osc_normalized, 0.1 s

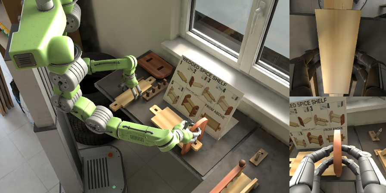R 584 -289 1017, 66 49 -56, 54 -84 -10, 11, tips 19 -14 145, 18 13 145, -18 13 145, -18 -14 145. L 342 176 827, 0 0 -100, -56 83 0, 81, tips 18 47 147, 18 -50 147, -18 -51 147, -18 49 147. Base. Camera 245 -1096 2201, 9 67 -74, 98 -17 -3

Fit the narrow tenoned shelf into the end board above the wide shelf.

[0.000, 0.000, 0.000, 0.000, 0.000, 0.000, 1.00, 0.000, 0.000, 0.000, 0.000, 0.000, 0.000, 0.000, 0.000, 0.000, 0.000, 0.000, 0.000, -0.005, -0.001, 0.004, 0.000, 0.000, 0.000, 0.00, 0.000, -0.067, -0.013, 0.000, 0.096, -0.035, 0.000, 0.097, -0.035, 0.000, -0.091, -0.031, 0.000, 0.000, 0.000]
